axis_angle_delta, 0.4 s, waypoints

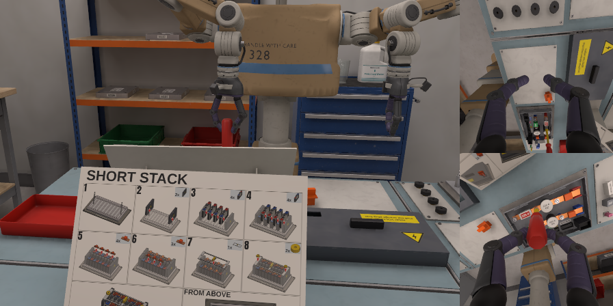R 392 -130 220, 0 0 -100, -39 -92 0, 24, tips 0 -19 145, 0 21 146. L 347 332 226, 0 0 -100, 100 0 0, 24, tips 0 20 146, 0 -20 146. Base. Camera 1551 25 537, -94 -12 -32, -13 99 1

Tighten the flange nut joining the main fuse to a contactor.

right position: 0.0 0.0 0.1; rotation: 0.00 0.00 -1.00 51.8; gripper: 0.9; thumb: 0.0 1.7 -0.7; index: 0.0 -2.5 -1.0
left position: 0.0 -0.1 0.0; rotation: -0.86 0.42 0.29 0.2; gripper: 2.4; thumb: 0.0 -0.1 0.0; index: 0.0 0.0 0.0
base: 0.0 0.1 0.0
